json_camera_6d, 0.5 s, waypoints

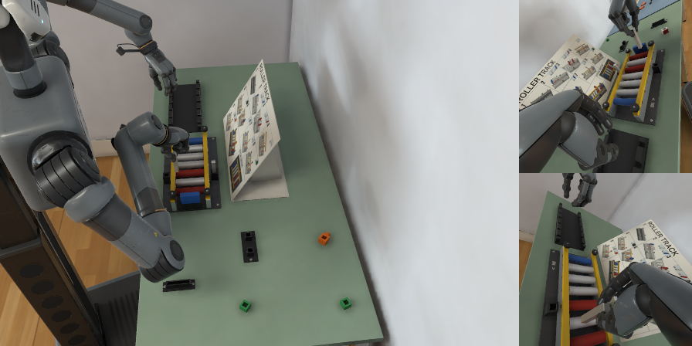R -259 -55 1403, 0 69 72, 50 -62 60, 0, tips 15 35 123, 24 56 124, 6 45 63, -14 42 56. L -342 -301 1633, 0 69 72, -80 -43 41, 24, tips 17 -27 123, 25 -67 125, 6 -67 125, -13 -40 67. Base. Camera 1932, 1 -69 -72
{"right": {"position": [-0.259, -0.055, 1.403], "rotation": [-0.865, -0.360, 0.348, 0.501, -0.623, 0.600], "gripper": 0.000, "thumb": [0.015, 0.035, 0.123], "index": [0.024, 0.056, 0.124], "middle": [0.006, 0.045, 0.063], "ring": [-0.014, 0.042, 0.056]}, "left": {"position": [-0.342, -0.301, 1.633], "rotation": [-0.597, 0.581, -0.554, -0.802, -0.433, 0.411], "gripper": 0.024, "thumb": [0.017, -0.027, 0.123], "index": [0.025, -0.067, 0.125], "middle": [0.006, -0.067, 0.125], "ring": [-0.013, -0.040, 0.067]}, "base": [0.000, 0.000, 0.000]}

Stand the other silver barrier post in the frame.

{"right": {"position": [-0.307, -0.051, 1.466], "rotation": [-0.968, -0.185, 0.168, 0.250, -0.703, 0.666], "gripper": 0.000, "thumb": [0.020, 0.049, 0.118], "index": [0.023, 0.043, 0.118], "middle": [0.006, 0.045, 0.063], "ring": [-0.013, 0.043, 0.056]}, "left": {"position": [-0.343, -0.300, 1.633], "rotation": [-0.603, 0.577, -0.550, -0.798, -0.439, 0.414], "gripper": 0.024, "thumb": [0.017, -0.026, 0.123], "index": [0.025, -0.067, 0.125], "middle": [0.006, -0.067, 0.125], "ring": [-0.013, -0.040, 0.067]}, "base": [0.000, 0.000, -0.001]}
